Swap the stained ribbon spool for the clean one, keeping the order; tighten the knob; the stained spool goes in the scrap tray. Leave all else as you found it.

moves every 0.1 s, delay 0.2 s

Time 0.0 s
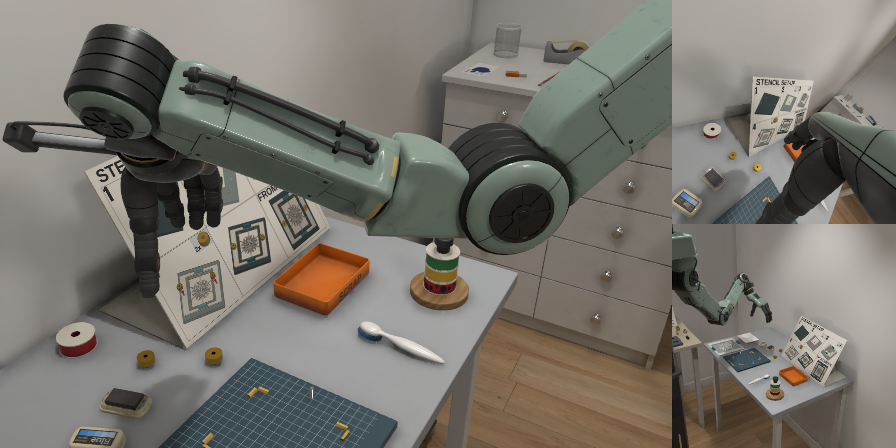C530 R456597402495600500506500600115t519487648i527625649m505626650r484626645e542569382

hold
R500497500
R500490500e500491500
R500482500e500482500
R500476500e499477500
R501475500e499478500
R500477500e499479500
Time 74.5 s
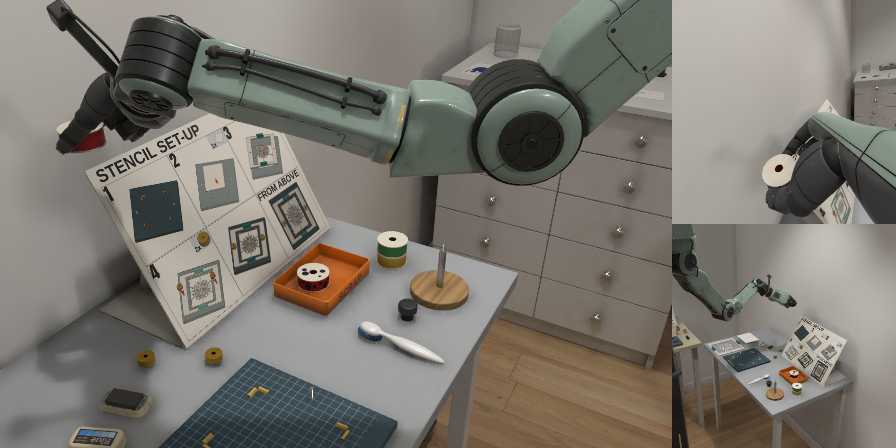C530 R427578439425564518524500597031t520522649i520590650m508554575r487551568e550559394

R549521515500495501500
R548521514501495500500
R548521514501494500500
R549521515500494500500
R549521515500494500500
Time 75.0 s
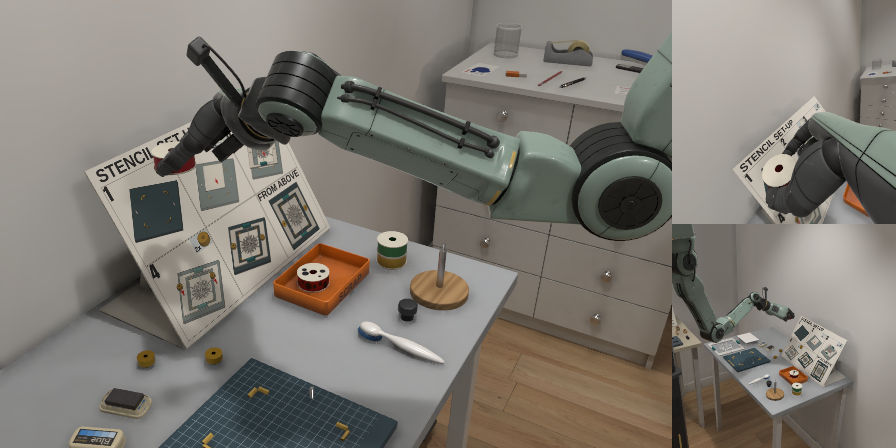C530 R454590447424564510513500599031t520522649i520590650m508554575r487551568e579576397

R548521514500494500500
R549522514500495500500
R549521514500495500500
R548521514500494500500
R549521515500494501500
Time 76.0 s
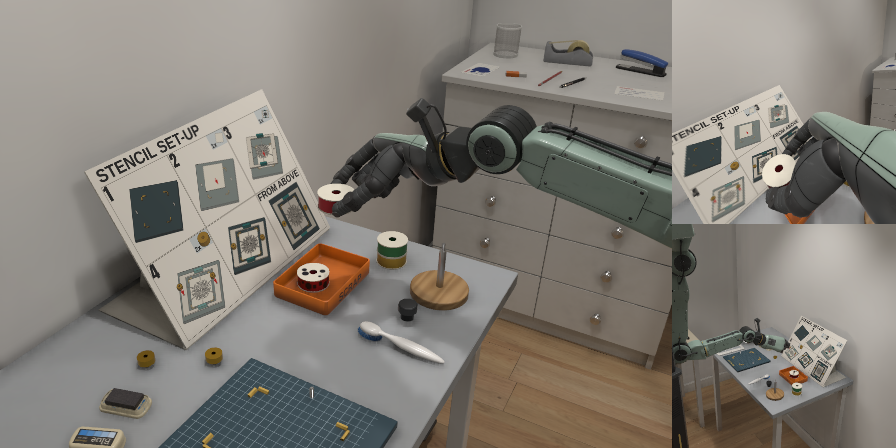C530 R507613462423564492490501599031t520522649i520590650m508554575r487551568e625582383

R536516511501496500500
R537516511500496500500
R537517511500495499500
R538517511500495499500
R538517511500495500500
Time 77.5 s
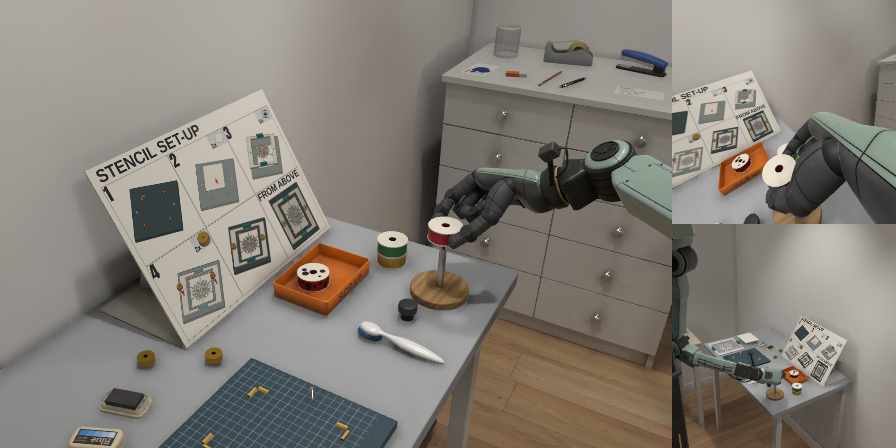C530 R549633473426564479473500596031t520522649i520590650m508554575r487551568e617581374

R500517500
R500519500
R500523500
R500527500
R501530500
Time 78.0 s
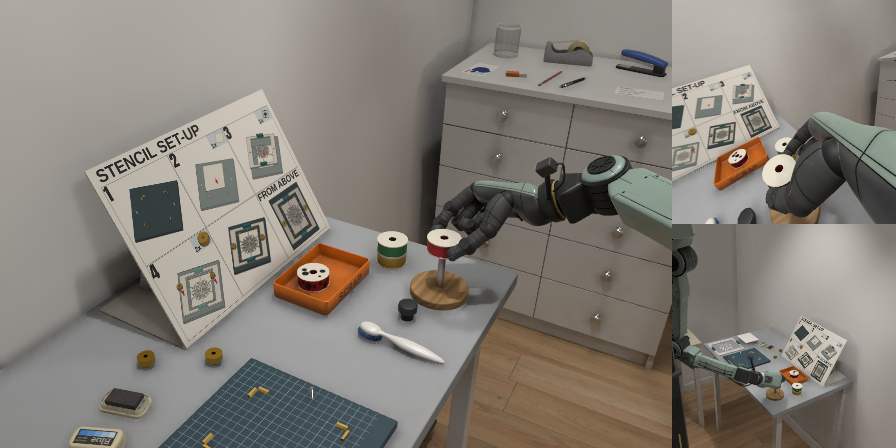C530 R549640473426564479473500596031t520522649i520590650m508554575r487551568e617582376

R501530500t501518497i502484498
R500524500t500507499i500493499
R500516500t500499500i500500499
R500508499i500500499
R500502500t500499500i500501500
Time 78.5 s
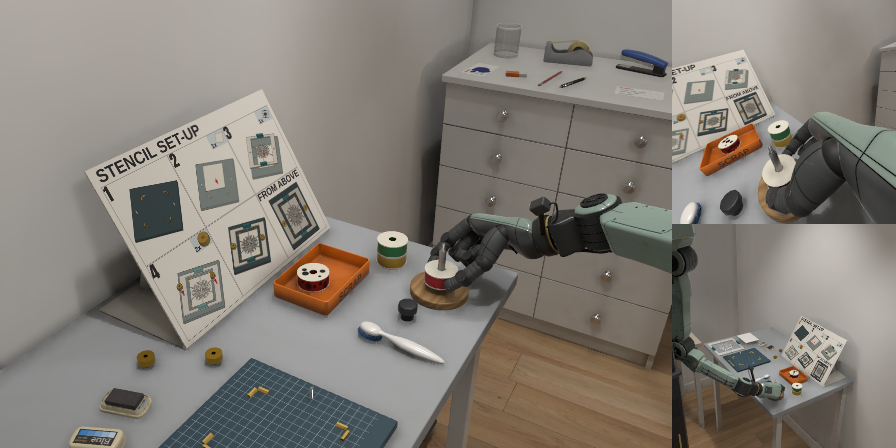C530 R549655473426563479473500596031t519521649i520590650m508554575r487551568e616582383

Ri500501501
Rt500498500i500502501
R500500500t500494500i500505500m500499503r500499502
Rt500492500i500507500m500499507r500499506
Rt500494500m500501508r500497508
Rt500498500m500500507r500498508
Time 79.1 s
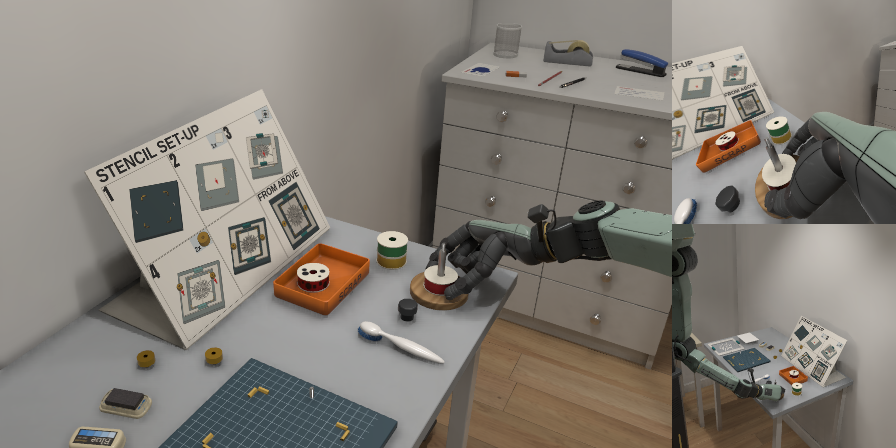C530 R549658473426564479473500596038t519516649i519595650m508553577r487551569e616582383

R501499500m500500507r500499506
R504493501r500500504
R508485503t500499500i500502500m500500504
R517478507t500496500i500504500m500500502
R524476513500501499500
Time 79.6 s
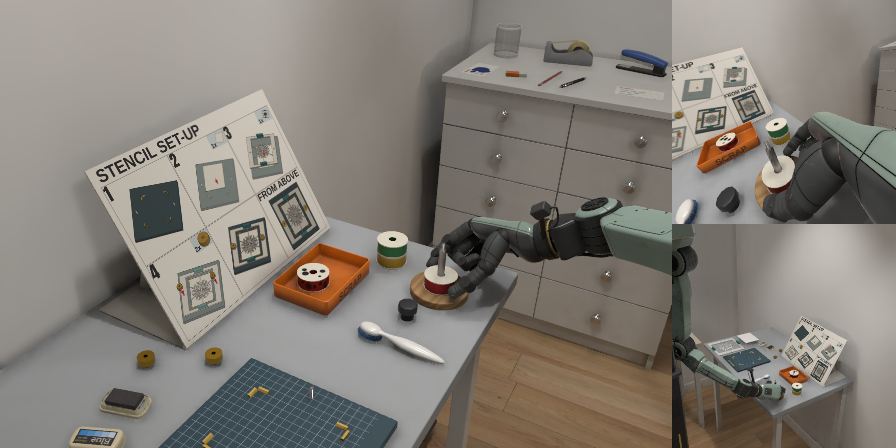C530 R550655474426564479473500596044t519512649i519599650m508553588r487548579e616582383

R518480527501502496500
R505486540502502492500
R486491543502503490500
R471493538502504489500
R465494526503504490500
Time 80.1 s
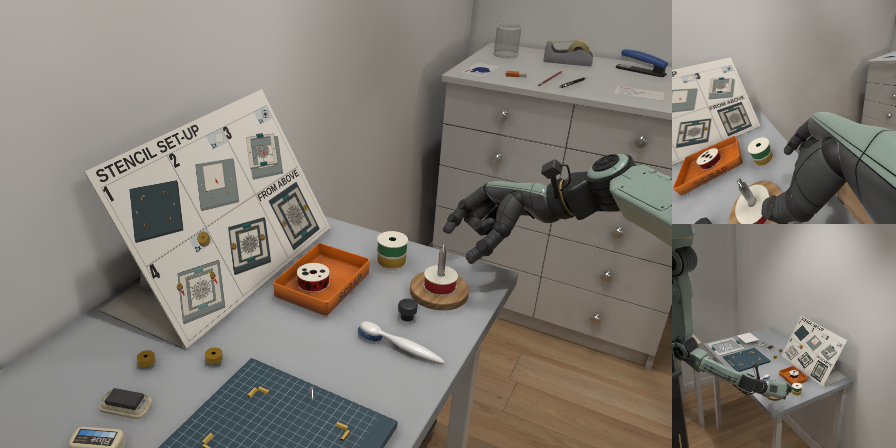C530 R557646487431570483476500597050t519509649i519603650m508553589r487548579e615583386

R465494516503504491500
R473496509503503494500
R482497505502502497500
R491499502
hold
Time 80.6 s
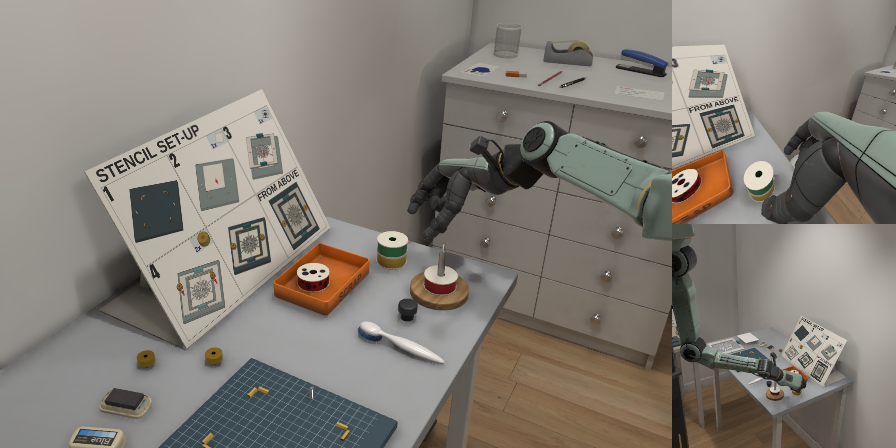C530 R541644499442580489482500598050t519509649i519603650m508553589r487548579e613583397

hold
hold
hold
R499503500500500502500
R498507500499500505500
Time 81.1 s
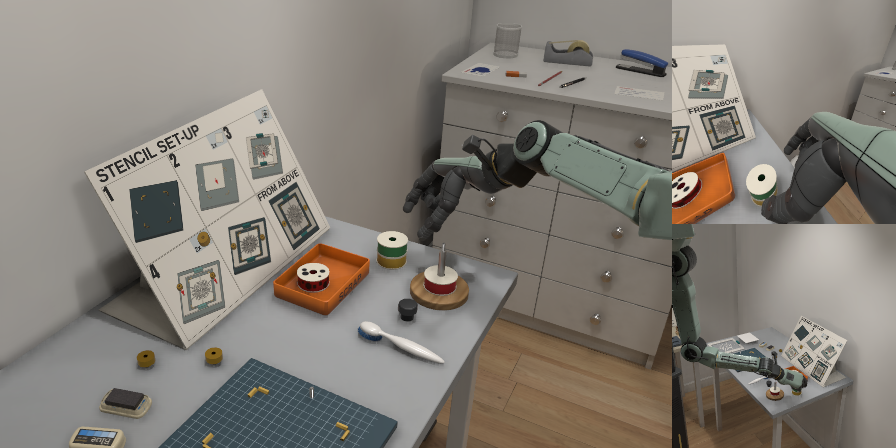C530 R540643499442581490482500598050t519509649i519603650m508553589r487548579e612582397

R497510499498500508500
R496513499498500511500
R494517499498500512500
R492520498498500511500t500501500
R489523498499500508500t500502500i500499500
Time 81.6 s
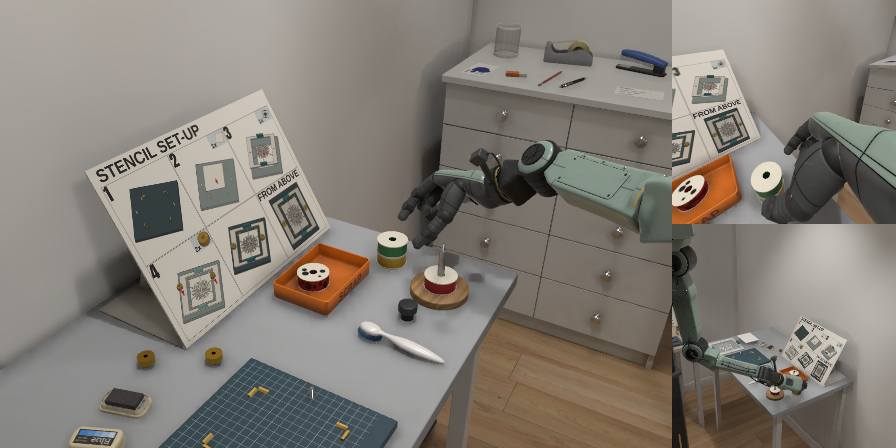C530 R538648499431571487482500598050t519509649i519603650m508553589r487548579e612582399

R487524498t500508500i500493500m500500498r500500499
R488520498t500502500i500498500m500499500r500500501
R491514498t500503500i500497500m500500501
R496508498t500504500i500496500m500500501r500500501
Rt500508500i500492500
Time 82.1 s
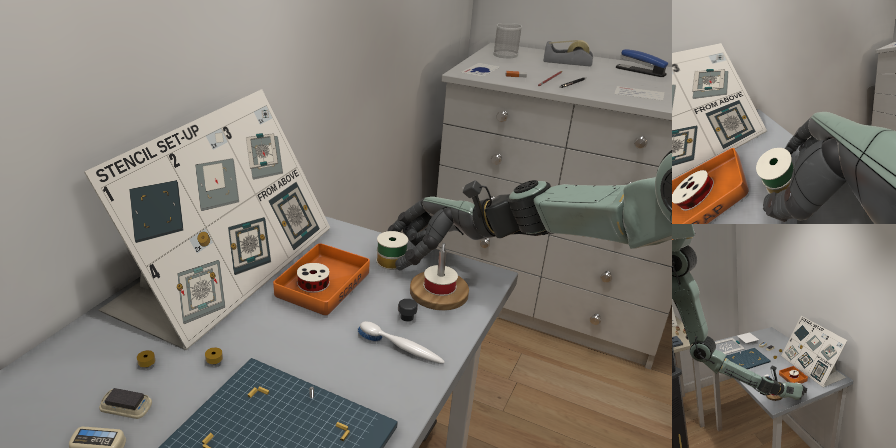C530 R531660498425564486482500598043t519513649i519599650m508552589r487548579e609581407

Rt500511500i500489500
Rt501513499i501487499m500500498r500500498
Rt502528494i504472494m500499496r500500496
Rt504541487i506460487
Rt503536489i505464489m500500496r500500496
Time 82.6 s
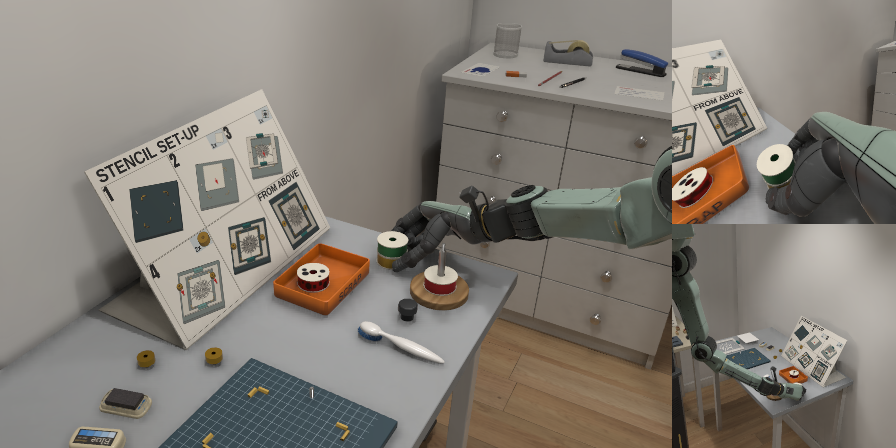C530 R531661497425565486482500598030t519522649i519591650m508553588r487549579e608581409

R500493500t503533491i505466490m500500496r500500497
R500485498t503527493i505470492m500500496r500500497
R500476491t502522495i504476495m500500496r500500497
R501470482500499500500t501517497i502481497m500500496r500501497
R502466473500497500500t501512498i502486498m500500496r500501497
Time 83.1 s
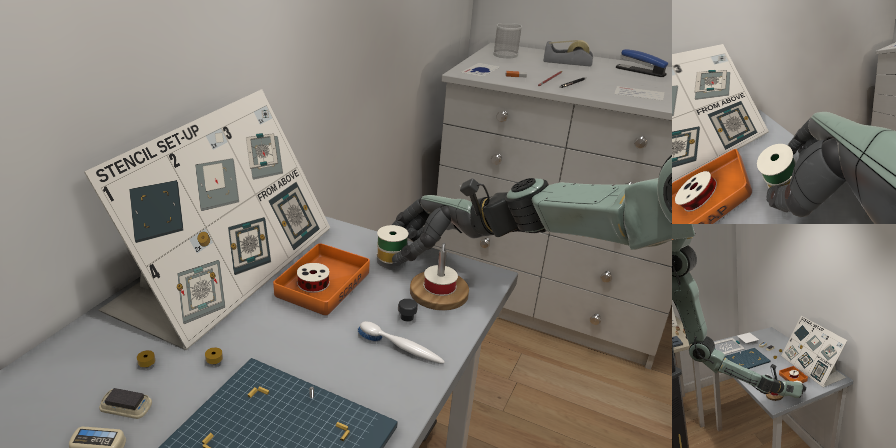C530 R531657497425565487482500598028t519523649i520590650m508552582r487549573e609581406

R503466465500497501500t500511498i501488498m500500497r500501497
R512469464499497501500t501510498i502489498m500501497r500501497
R524472468499496501500t501511498i501488498
R532477476500496501500t501516497i502484497m500502499r500502498
R533482484500496501500t502521496i503480496
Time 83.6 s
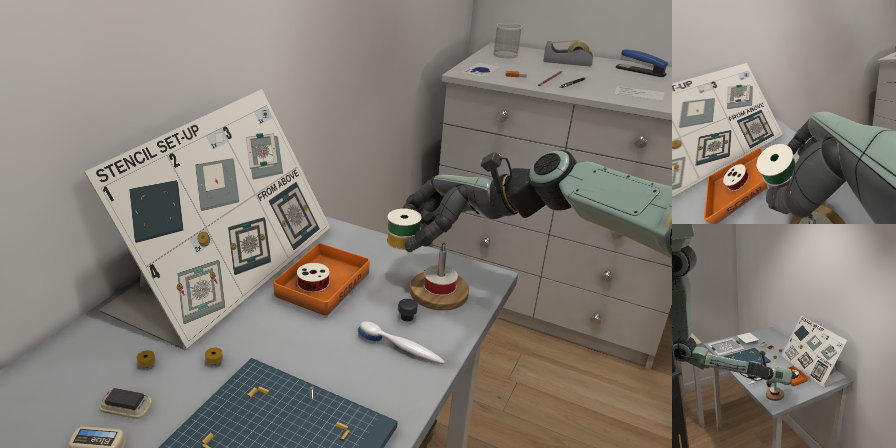C530 R535639480426565483478500598030t519522648i520590650m508553577r487550569e617582386

R527491490499496501500t502523496i503478496
R517500494
R507504498
R502503500t502521496
R501500500t502519496i503480496
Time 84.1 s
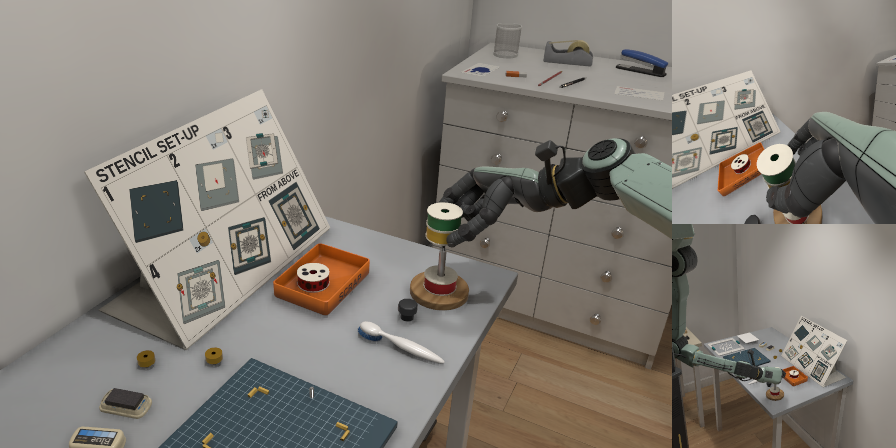C530 R549633473426565480474500596030t519523648i520590650m508554576r487552567e618581374

Rt501518497i502481496
Rt501516497i502483497
R500504500
R500511500
R501516500i502484497
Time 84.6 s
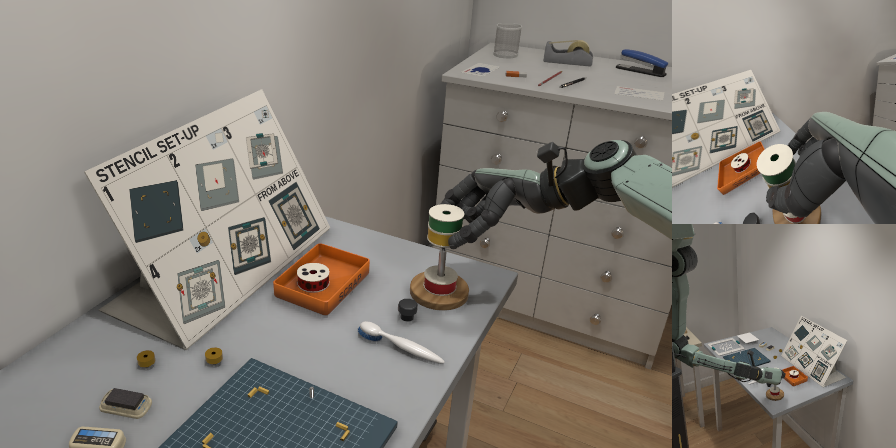C530 R549634473426564479473500596030t519523649i519590650m508554576r487552567e618581374

R501517501
R500517500
R500518499
R500519500
R500519500
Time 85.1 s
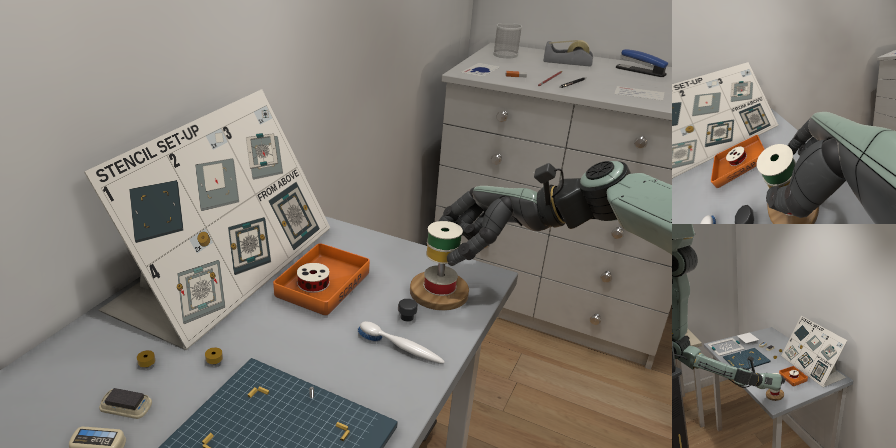C530 R549643473426564479473500596030t519523648i519590650m508554576r487552567e617582376

R500516500t501508499i501492499
R500513500t500499500i500500501
R501508500i500501500
R501503500t500499500
Ri500500499
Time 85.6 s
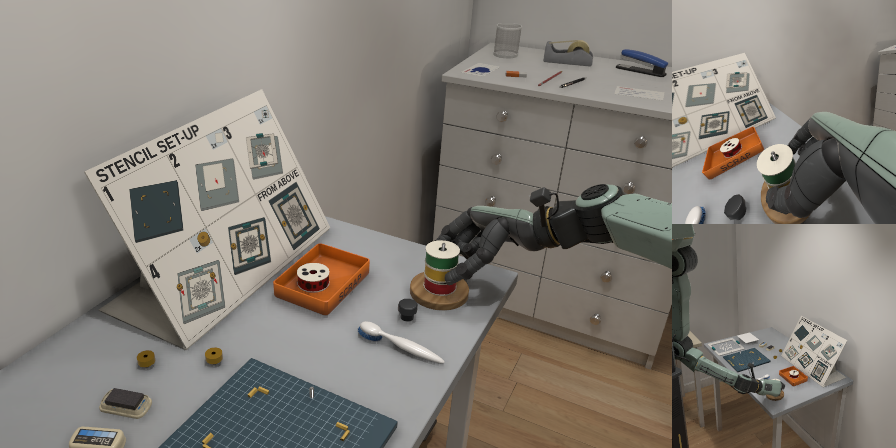C530 R549651473426564479473500596032t519521649i519591651m508554576r487552567e617582380

Rt500499500i500501500
Rt500495500i500505500m500500501r500499501
Rt500490500i500510500m500499506r500498506
Rt500492500i500507500m500500507r500497508
Rt500496500i500503500m500500507r500498509
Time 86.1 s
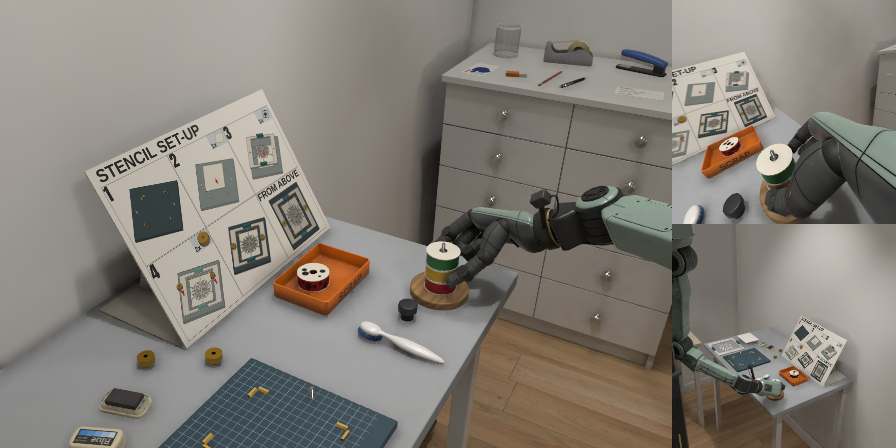C530 R549652473426564479473500596037t519518649i519595650m508554577r487551568e617582380

Rm500500507r500499506
R501494500m500499506r500500504
R503485501
R505473501m500499502r500500502
R506463500501499499500t500501500
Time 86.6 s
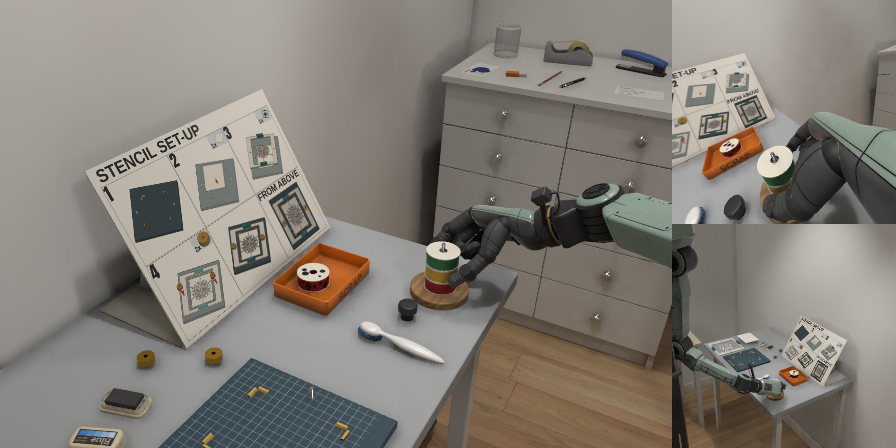C530 R550650473426564479473500596045t519512649i519600650m508553588r487549578e617582380

R499469495503497492500t500504500i500496500
R489485489506495485500t501506500i501494500r500500499
R482495486508494482500t500501500i501500500r500499500
R482500486508494482500t500501500i500499500r500499500
R482504486508495482500r500500501
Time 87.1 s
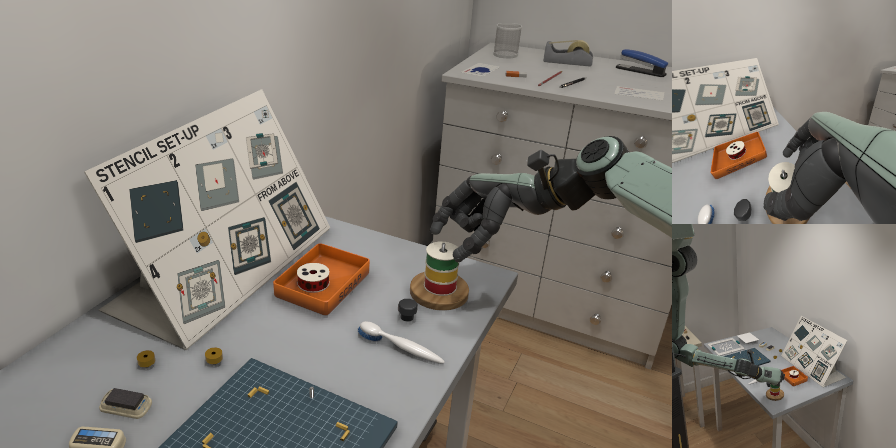C530 R549637470439577481468499595038t520516649i520596650m508552589r487549579e619581373

R482506485508495482500t500501500
R482507485508494483500
R482509486508494483500
R482511486507495483500t500503500i500497500
R482514485507495482500t500505500i500495500
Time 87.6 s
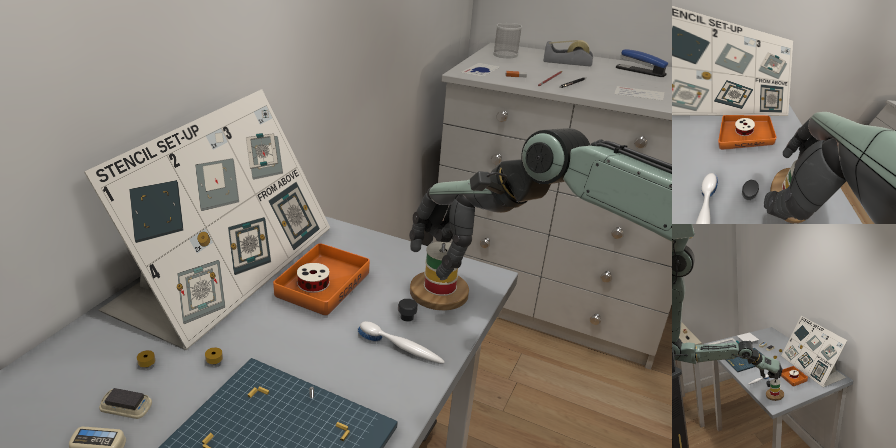C530 R540641463470595489458497591038t520516649i519596650m508552589r487548580e626581375

R484515486507495484500
R488513490505496488500t500506499i501494499r500500499
R492509494503497493500t500499500i500499500
R497504497t500501500i500497500
R499501499t500499500i500501500
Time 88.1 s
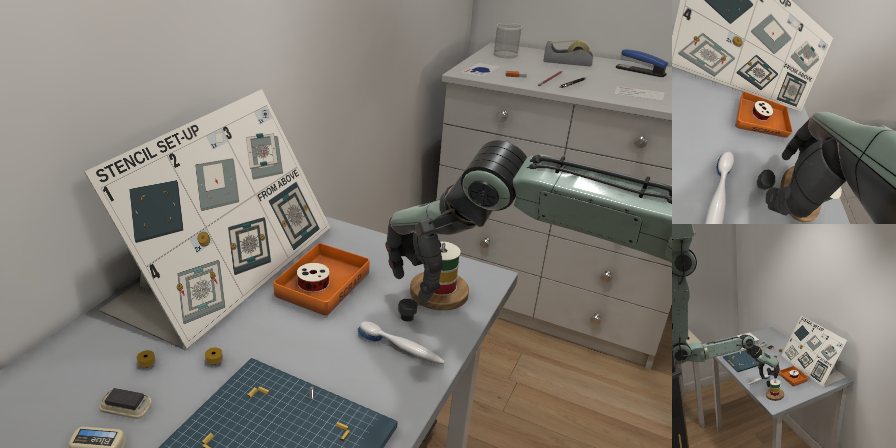C530 R533648456499600500450500587029t520522648i520590650m508552589r487548580e624582385

R500500500500500500500i500501500
hold
hold
R500506500t500502500i500498500
R501512500t500505500i500494500
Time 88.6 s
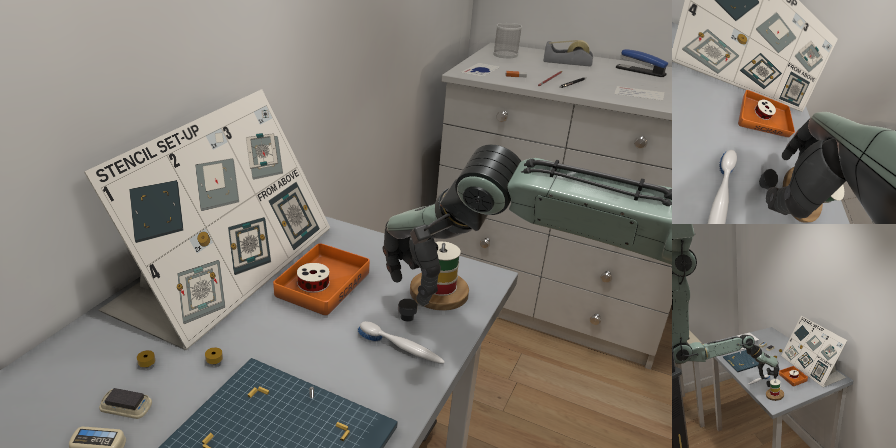C530 R532649456500600500450500586030t520522648i520591650m508552589r487548579e624582386

R501516500t500501500i500499500
R500519500t500504500i500496500
R500516499t501517497i502483496m500500498r500500498
R500511499t500501500i500497500m500500501r500500501
R500505500t500501501i500498501m500500501r500500501
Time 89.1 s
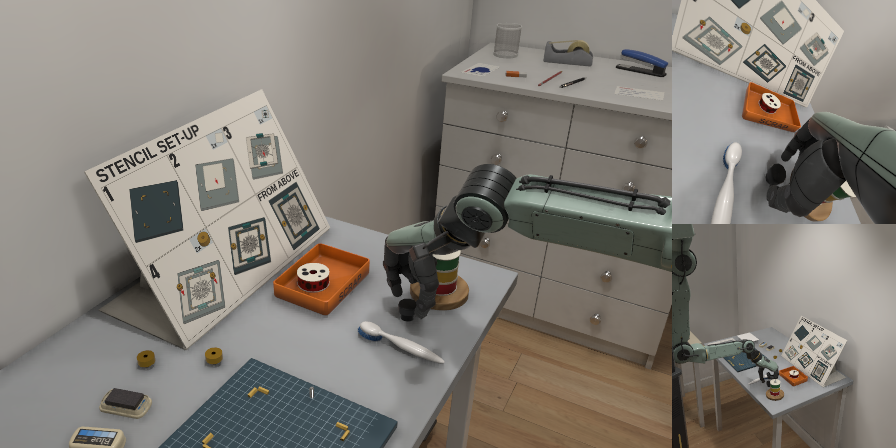C530 R532657456500600500450500586025t520525648i520587650m508552589r487548579e623582386

Rt500504500i500497500m500500501r500500501
Rt502524494i503477493m500500497r500500497
Rt504540485i507462484m500499496
Rt500508498i501492498m499500500r500500499
Rt502523493i504477493m500500498r500501499
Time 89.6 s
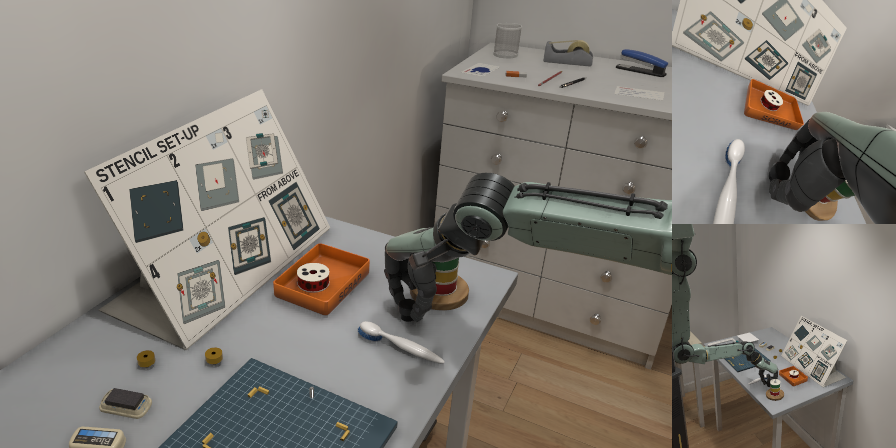C530 R532659456500600500450500586012t520534648i521578649m508552588r487548578e622582386

R500499500t505538485i507464484m500500497r500500497
R500491500500499500500
R500483500500497500500i507464484m500500496r500500497
R501477501500491500500t504535487i506467487m500500496r500500497
R503474502499484500500t504531489i506470489m500500496r500501497
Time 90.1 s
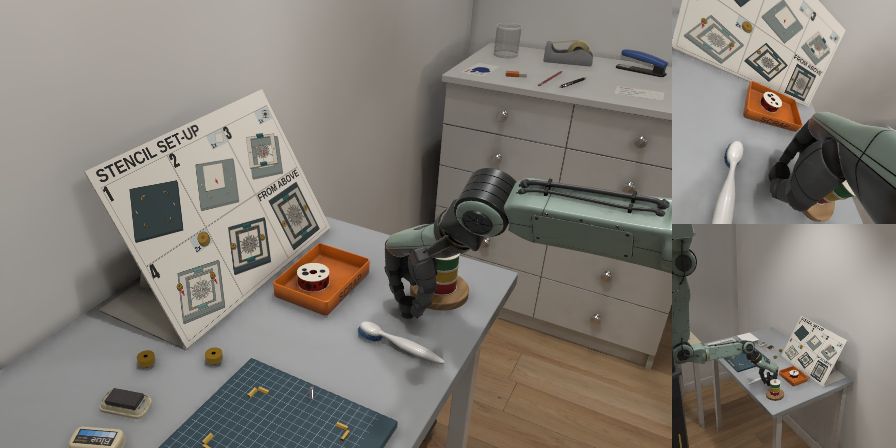C530 R532656456500600500449500586010t520534648i521577649m508552584r487548574e623582386

R503476504500481500500t504528490i505473490m500500496r500501497
R504484506500480500500t503524492i501476491m500500497r500501497
R505490507500480500500t507520495i494480493m500501497r500501497
R505491507500480500500t508516496i498484495
R506491508500479500500t507516496i501486496m500502498r500501498
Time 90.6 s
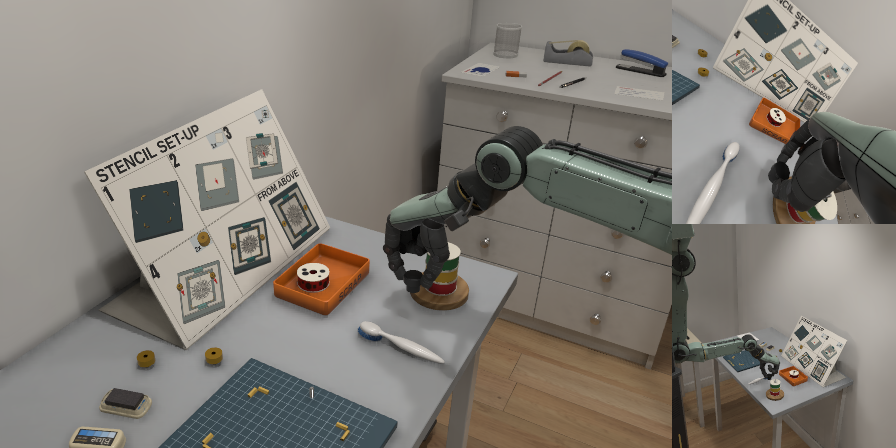C530 R534645458500600500424500565010t516534648i523577650m508552578r487550570e624582383

R507492508500478500500t504514496i501488496r500502499
R508492508500477499500t501514497
R508492509499475499500
R509491511499472499500t500518495i503482495
R510490512500469499500t501522493i503479493
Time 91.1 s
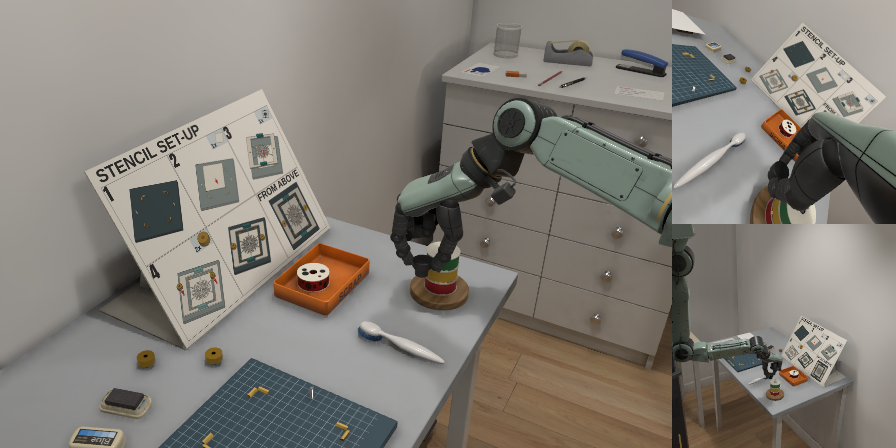C530 R538640462500600501404500528013t522534648i521578650m508554576r487552568e618582386

R511489513500466499500
R511488514499464499500
R511487514499463499500t501521494
R511488513499464499500
R509492511499468499500
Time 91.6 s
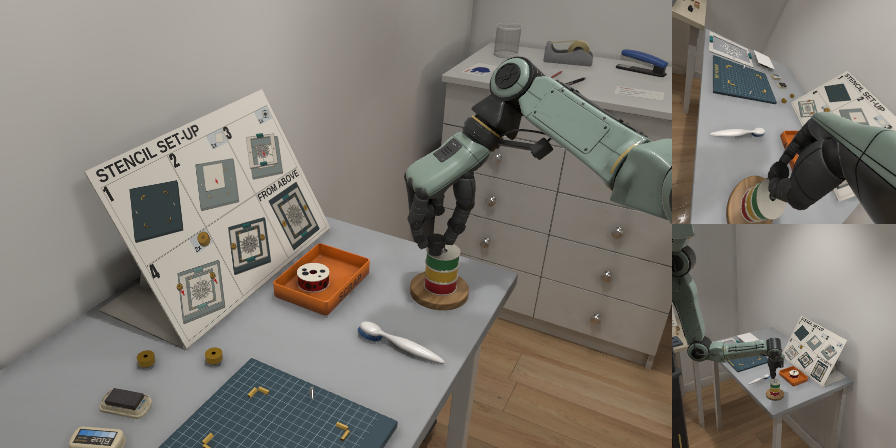C530 R544634469499600501406500466012t522534648i521578650m508554576r487552568e609582403

R506497507499473498500
R503501503499481498500t501520494i503480494
R501503501499488499500
R500503500
R500501500500499499500
